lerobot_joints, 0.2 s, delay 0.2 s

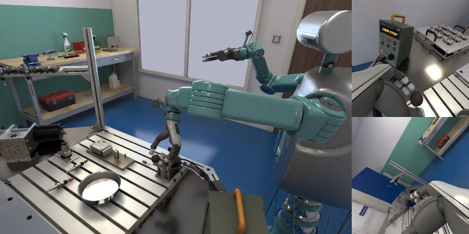R joints 67 38 -29 126 -122 60 -50, 504 -59 1269, 15 99 5, 94 -13 -32, 96, tips 15 -12 123, 21 106 124, 4 106 125. L joints 113 38 -122 89 -91 106 54, 500 387 976, 38 58 -72, 93 -20 32, 41, tips 15 -19 124, 21 -75 125, 4 -75 125. Torso joints 287. Camera 121 870 1432, 48 -76 -44, -84 -54 2
{"right_j1.pos": 67.0, "right_j2.pos": 38.4, "right_j3.pos": -29.4, "right_j4.pos": 125.9, "right_j5.pos": -121.7, "right_j6.pos": 60.3, "right_j7.pos": -50.3, "right_grip.pos": 100, "right_thumb_x.pos": 15.0, "right_thumb_y.pos": -12.0, "right_thumb_z.pos": 123.1, "right_index_x.pos": 21.2, "right_index_y.pos": 105.6, "right_index_z.pos": 124.3, "right_middle_x.pos": 4.0, "right_middle_y.pos": 106.3, "right_middle_z.pos": 125.3, "left_j1.pos": 113.4, "left_j2.pos": 37.9, "left_j3.pos": -121.9, "left_j4.pos": 88.8, "left_j5.pos": -90.5, "left_j6.pos": 105.7, "left_j7.pos": 53.5, "left_grip.pos": 43, "left_thumb_x.pos": 15.3, "left_thumb_y.pos": -19.1, "left_thumb_z.pos": 124.0, "left_index_x.pos": 21.0, "left_index_y.pos": -75.0, "left_index_z.pos": 125.2, "left_middle_x.pos": 4.3, "left_middle_y.pos": -74.9, "left_middle_z.pos": 124.9, "t1.pos": 287.2}

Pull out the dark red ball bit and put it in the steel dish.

{"right_j1.pos": 67.0, "right_j2.pos": 38.5, "right_j3.pos": -29.4, "right_j4.pos": 125.9, "right_j5.pos": -121.6, "right_j6.pos": 60.3, "right_j7.pos": -50.3, "right_grip.pos": 100, "right_thumb_x.pos": 15.0, "right_thumb_y.pos": -12.0, "right_thumb_z.pos": 123.1, "right_index_x.pos": 21.2, "right_index_y.pos": 105.6, "right_index_z.pos": 124.3, "right_middle_x.pos": 4.0, "right_middle_y.pos": 106.3, "right_middle_z.pos": 125.3, "left_j1.pos": 113.1, "left_j2.pos": 37.9, "left_j3.pos": -122.0, "left_j4.pos": 88.3, "left_j5.pos": -91.0, "left_j6.pos": 105.3, "left_j7.pos": 53.1, "left_grip.pos": 39, "left_thumb_x.pos": 15.3, "left_thumb_y.pos": -22.8, "left_thumb_z.pos": 124.0, "left_index_x.pos": 21.0, "left_index_y.pos": -71.3, "left_index_z.pos": 125.2, "left_middle_x.pos": 4.3, "left_middle_y.pos": -71.0, "left_middle_z.pos": 124.9, "t1.pos": 287.2}
